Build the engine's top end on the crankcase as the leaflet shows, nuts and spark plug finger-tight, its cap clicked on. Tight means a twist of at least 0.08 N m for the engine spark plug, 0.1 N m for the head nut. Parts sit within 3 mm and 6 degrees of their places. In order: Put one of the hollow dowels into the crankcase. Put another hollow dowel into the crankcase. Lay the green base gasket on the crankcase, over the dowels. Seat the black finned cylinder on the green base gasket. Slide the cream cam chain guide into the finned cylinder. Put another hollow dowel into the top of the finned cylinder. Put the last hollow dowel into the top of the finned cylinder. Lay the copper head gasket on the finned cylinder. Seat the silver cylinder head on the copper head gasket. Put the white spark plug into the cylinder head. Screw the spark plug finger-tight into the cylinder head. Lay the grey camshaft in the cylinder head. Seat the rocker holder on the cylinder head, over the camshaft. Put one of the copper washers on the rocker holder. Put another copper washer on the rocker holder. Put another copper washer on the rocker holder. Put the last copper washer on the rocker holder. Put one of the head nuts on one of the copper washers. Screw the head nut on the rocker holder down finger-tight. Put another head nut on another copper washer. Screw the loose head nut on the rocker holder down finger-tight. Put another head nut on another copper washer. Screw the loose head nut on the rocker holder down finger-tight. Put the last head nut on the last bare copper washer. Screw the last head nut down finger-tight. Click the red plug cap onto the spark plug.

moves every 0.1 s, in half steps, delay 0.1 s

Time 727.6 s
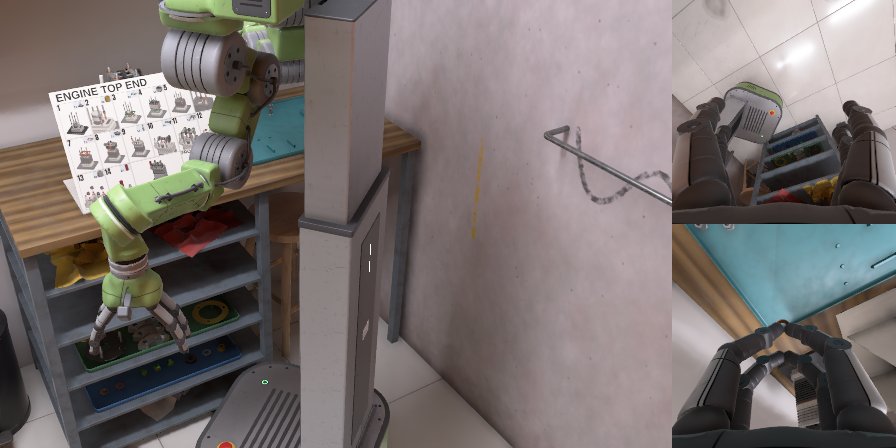C532 R418701764485599497509498400001t519492647i518509647m482505645r482494645e458657697 L422712488500600500400500494126t518574647i518426647m482426647r482574647e450662559

R400460438500474504500
R403460435500474504500
R406460432500476506500
R410458430500478506500
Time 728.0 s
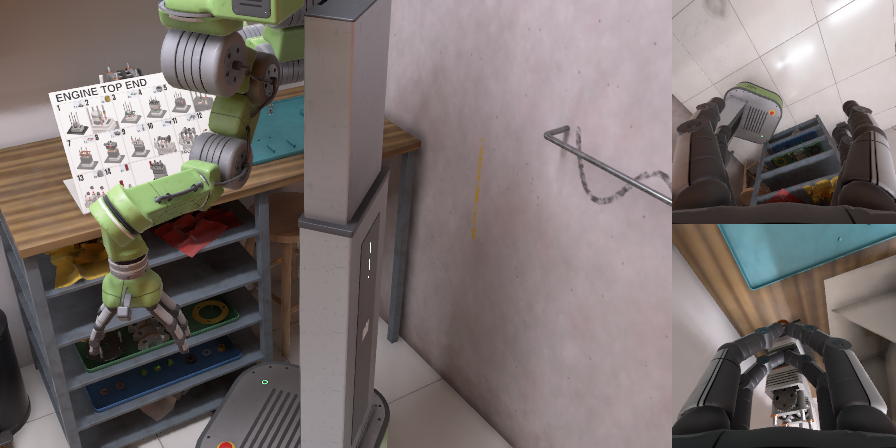C532 R397693751483598494527499404001t519492647i518509647m482505645r482494645e449653693 L422712488500600500400500494126t518574647i518426647m482426647r482574647e450662559

R419462431500480504500e459486484
R428464438499482503500
R440468453499488503500
R447470465499494503500
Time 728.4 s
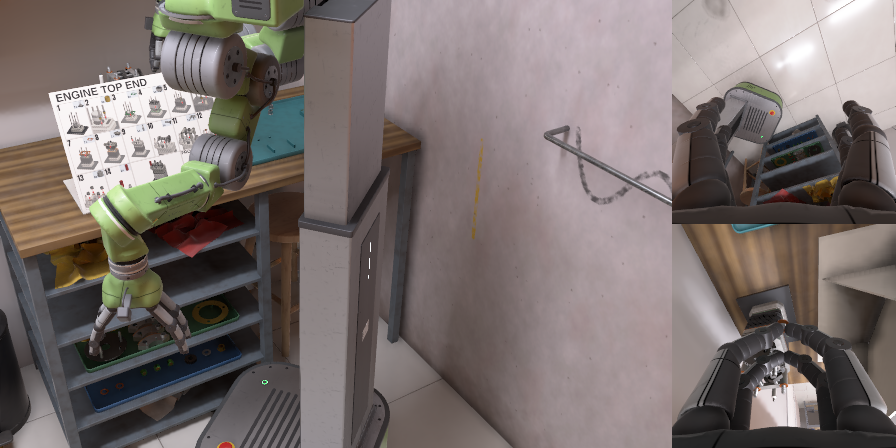C532 R380685738482598492540500409001t519492647i518509647m482505645r482494645e441650689 L422712488500600500400500494126t518574647i518426647m482426647r482574647e450663559

R453476473
R456480476
R457486478
R460492479
